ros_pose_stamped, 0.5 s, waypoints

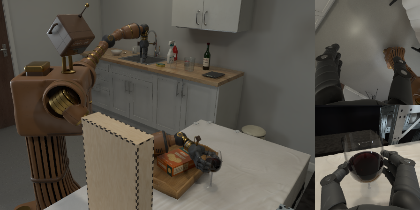R 799 -428 878, 56 -81 -18, -82 -57 0, 73, tips 0 -50 145, 23 39 147, 0 41 147, -23 36 147. L 508 687 1180, 0 0 -100, 0 -100 0, 126, tips 0 76 145, 23 -74 147, 0 -74 147, -23 -74 147. Camera 407 -1530 1618, 9 93 -36, 100 -9 3
right_pose: {position: {x: 0.7993, y: -0.4279, z: 0.8783}, orientation: {x: 0.681, y: -0.355, z: 0.569, w: 0.296}}
right_gripper: {position: 0.0730}
right_thumb: {thumb_x: 0.0000, thumb_y: -0.0500, thumb_z: 0.1450}
right_index: {index_x: 0.0230, index_y: 0.0393, index_z: 0.1467}
right_middle: {middle_x: 0.0000, middle_y: 0.0407, middle_z: 0.1466}
right_ring: {ring_x: -0.0230, ring_y: 0.0355, ring_z: 0.1468}
left_pose: {position: {x: 0.5083, y: 0.6867, z: 1.1800}, orientation: {x: -1.000, y: 0.001, z: 0.000, w: 0.001}}
left_gripper: {position: 0.1261}
left_thumb: {thumb_x: 0.0000, thumb_y: 0.0757, thumb_z: 0.1449}
left_index: {index_x: 0.0230, index_y: -0.0741, index_z: 0.1465}
left_middle: {middle_x: 0.0000, middle_y: -0.0741, middle_z: 0.1465}
left_ring: {ring_x: -0.0230, ring_y: -0.0741, ring_z: 0.1465}

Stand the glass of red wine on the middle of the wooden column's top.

right_pose: {position: {x: 0.7970, y: -0.4280, z: 0.8983}, orientation: {x: 0.680, y: -0.352, z: 0.571, w: 0.297}}
right_gripper: {position: 0.0586}
right_thumb: {thumb_x: 0.0000, thumb_y: -0.0326, thumb_z: 0.1442}
right_index: {index_x: 0.0230, index_y: 0.0274, index_z: 0.1456}
right_middle: {middle_x: 0.0000, middle_y: 0.0291, middle_z: 0.1455}
right_ring: {ring_x: -0.0230, ring_y: 0.0285, ring_z: 0.1462}
left_pose: {position: {x: 0.5079, y: 0.6875, z: 1.1799}, orientation: {x: -1.000, y: 0.001, z: -0.001, w: 0.001}}
